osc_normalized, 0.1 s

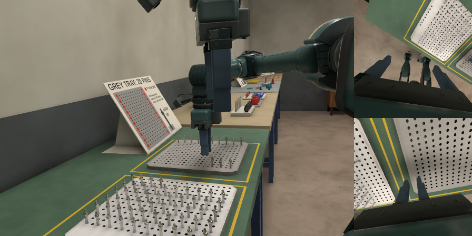R 396 -246 72, 0 0 -100, -32 -95 0, 20. L 397 126 269, 0 0 -100, 0 -100 0, 110. Base. Camera 436 520 319, 5 -98 -19, -100 -4 -7

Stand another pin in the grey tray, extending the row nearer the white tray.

[0.106, 0.099, 0.003, 0.000, 0.000, 0.000, 0.64, 0.000, 0.000, 0.000, 0.000, 0.000, 0.000, -1.00, 0.000, 0.000, 0.000]
